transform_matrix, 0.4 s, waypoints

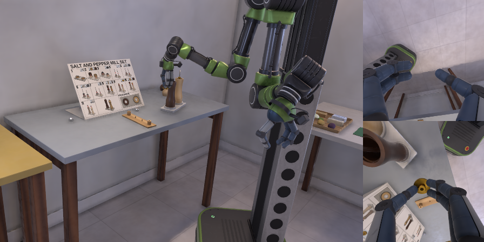R 490 -301 179, 0 1 -100, -49 87 1, 17, tips 0 -20 144, 12 14 147, -12 14 146. L 120 553 233, 0 0 -100, 87 50 0, 42, tips 0 30 129, 12 -29 131, -12 -29 131. Base. Camera 418 1408 605, -2 -94 -35, -100 -1 9
right matrix: -0.871 -0.492 -0.004 0.490 -0.492 0.871 0.014 -0.301 -0.004 0.015 -1.000 0.179; gripper: 0.017; thumb: 0.000 -0.020 0.144; index: 0.012 0.014 0.147; middle: -0.012 0.014 0.146
left matrix: -0.497 0.868 0.000 0.120 0.868 0.497 -0.004 0.553 -0.003 -0.002 -1.000 0.233; gripper: 0.042; thumb: 0.000 0.030 0.129; index: 0.012 -0.029 0.131; middle: -0.012 -0.029 0.131
base: 0.000 0.000 0.000

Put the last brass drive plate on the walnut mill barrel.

right matrix: -0.871 -0.491 -0.011 0.475 -0.491 0.871 0.007 -0.392 0.006 0.011 -1.000 0.263; gripper: 0.002; thumb: 0.000 -0.007 0.139; index: 0.012 0.003 0.142; middle: -0.012 0.003 0.142
left matrix: -0.497 0.868 0.000 0.120 0.868 0.497 -0.004 0.552 -0.003 -0.002 -1.000 0.233; middle: -0.012 -0.028 0.131
